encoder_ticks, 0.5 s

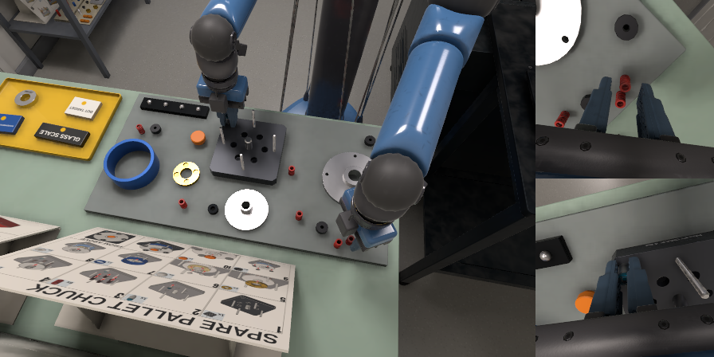R joints -4 -1 100 0 -98 -1, 429 -191 48, 0 0 -100, -9 100 0, 13. L joints -9 35 49 0 -84 -46, 626 133 57, 0 0 -100, 82 58 0, 32. Torso joints 810. Base. Camera 852 40 659, -44 -14 -89, -29 96 -1
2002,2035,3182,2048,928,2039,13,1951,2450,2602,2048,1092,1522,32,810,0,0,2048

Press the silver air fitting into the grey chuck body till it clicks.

2001,2038,3178,2049,927,2039,0,1950,2468,2532,2047,1144,1464,32,811,0,0,2048
